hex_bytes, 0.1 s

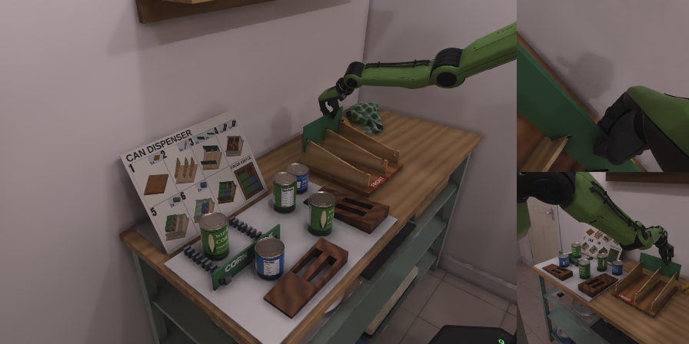R 260 576 1357, 18 95 24, -75 -3 67, 1, tips 14 38 124, 23 53 125, 5 53 124, -10 38 59. Base. Camera 1541, -1 52 86, 100 2 0

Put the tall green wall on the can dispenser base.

800800800800800800FFF800800800800800800800800800800800800800800800
